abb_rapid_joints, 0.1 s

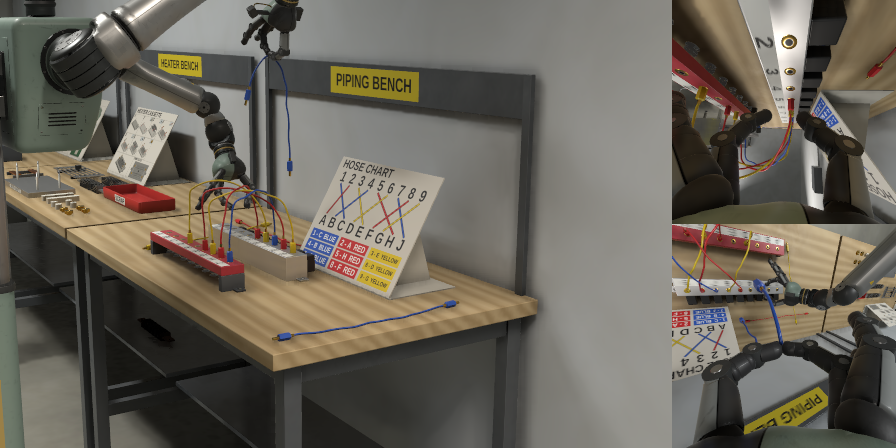R joints 127 7 -113 56 -69 62 54, 616 33 530, -8 48 -87, -12 86 49, 0, tips 0 -11 129, 23 77 145, 0 5 131, -23 89 140. L joints 89 42 -117 76 -39 39 -51, 592 172 136, -8 -64 -77, 99 -12 0, 28, tips 0 24 145, 23 -102 129, 0 -22 147, -23 -103 129. Torso joints 875. Base. Camera -489 -2064 608, 52 83 -21, 85 -53 0
T_ROB_R: MoveAbsJ [127.1,6.7,-112.9,55.9,-69.3,61.9,54.3], vmax, fine, tool0;
T_ROB_R: g_MoveTo 0.0;
T_ROB_R: Set_thumb [0.0,-10.8,129.2];
T_ROB_R: Set_index [23.0,77.3,144.9];
T_ROB_R: Set_middle [0.0,4.9,131.3];
T_ROB_R: Set_ring [-23.0,88.8,140.2];
T_ROB_L: MoveAbsJ [89.0,41.5,-116.6,76.3,-39.3,39.1,-51.4], vmax, fine, tool0;
T_ROB_L: g_MoveTo 28.0;
T_ROB_L: Set_thumb [0.0,23.9,145.2];
T_ROB_L: Set_index [23.0,-102.4,129.0];
T_ROB_L: Set_middle [0.0,-21.8,146.7];
T_ROB_L: Set_ring [-23.0,-102.7,129.1];
Set_torso [875.2];
Set_base [0.0,0.0,0.0];

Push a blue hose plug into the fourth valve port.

T_ROB_R: MoveAbsJ [118.3,15.2,-95.7,69.6,-65.6,42.3,71.2], vmax, fine, tool0;
T_ROB_R: g_MoveTo 0.1;
T_ROB_R: Set_thumb [0.0,-6.9,127.1];
T_ROB_R: Set_index [23.0,78.0,145.0];
T_ROB_R: Set_middle [0.0,-1.8,127.1];
T_ROB_R: Set_ring [-23.0,89.1,139.7];
T_ROB_L: MoveAbsJ [89.0,41.5,-116.7,76.2,-39.3,39.2,-51.4], vmax, fine, tool0;
T_ROB_L: g_MoveTo 28.7;
T_ROB_L: Set_index [23.0,-101.9,129.6];
T_ROB_L: Set_middle [0.0,-22.3,147.1];
T_ROB_L: Set_ring [-23.0,-102.4,129.1];
